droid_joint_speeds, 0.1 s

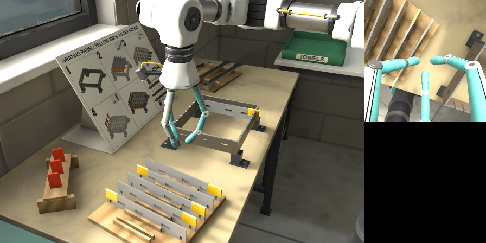R joints 92 19 -81 95 -92 99 -10, 480 43 118, 0 -1 -100, -8 -100 1, 23, tips 0 -18 200, 15 9 199, -16 9 200. Torso joints 288. Base. Camera 160 676 569, 39 -78 -49, -90 -45 0

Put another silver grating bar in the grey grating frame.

[0.01, -0.51, -0.02, -0.43, -0.04, -0.05, 0.18, 0.87, 0.000, 0.000, 0.000, 0.000, 0.000, 0.000, 0.000, 0.000, 0.000, 0.000, 0.000, 0.000, 0.00]
